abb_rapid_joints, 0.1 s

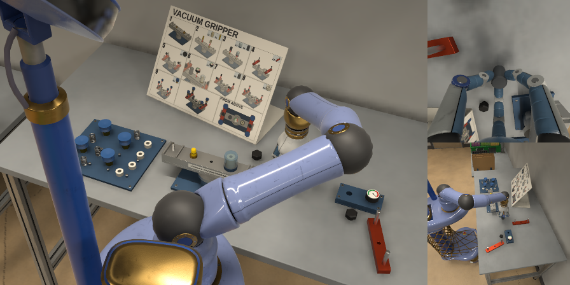R joints -106 -68 -112 104 -72 65 -104, 470 -223 52, 0 0 -100, -58 82 -1, 23, tips 0 -18 146, 17 10 146, -18 10 146. Torso joints 573. Base. Camera -602 -137 1145, 73 9 -68, 13 -99 1
MoveAbsJ [-105.6,-67.8,-111.5,103.6,-71.9,65.1,-104.3], vmax, fine, tool0;
g_MoveTo 22.9;
Set_thumb [0.0,-18.2,146.1];
Set_index [17.1,10.0,146.0];
Set_middle [-17.5,10.2,145.9];
Set_torso [573.0];
Set_base [0.0,0.0,0.0];

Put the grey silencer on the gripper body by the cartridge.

MoveAbsJ [-104.8,-65.9,-109.4,103.5,-69.6,66.9,-105.2], vmax, fine, tool0;
g_MoveTo 8.2;
Set_thumb [0.0,-6.2,140.1];
Set_index [1.1,1.0,138.0];
Set_middle [-2.5,1.3,137.9];
